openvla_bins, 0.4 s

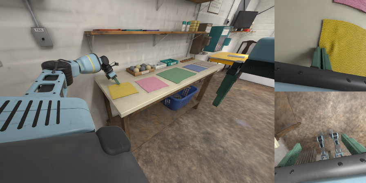R 215 47 161, 0 84 55, 57 45 -69, 110. L -163 -72 784, 43 69 58, 45 39 -80, 2. Camera 1245, 0 -84 -55

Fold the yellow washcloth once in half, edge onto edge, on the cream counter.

128 128 128 128 128 128 255 131 122 116 149 122 138 9
